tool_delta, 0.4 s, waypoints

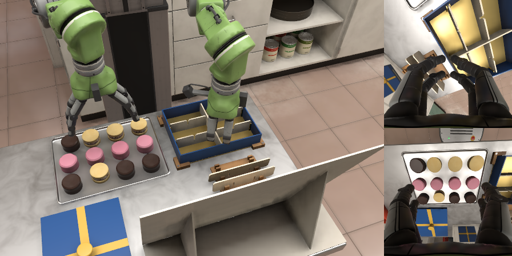R -201 619 581, 0 100 0, 95 0 32, 126, tips 18 -74 147, 18 74 147, -18 74 147, -18 -74 147. L 75 660 575, 0 100 1, 19 -1 98, 9, tips 19 13 147, 18 -12 146, -18 -12 147, -18 13 146. Base. Camera 1630, 1 75 67, 100 -1 0

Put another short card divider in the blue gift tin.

R500500500 L473448503501500442501t500500500i500500500m500500500r500500500 B500500500
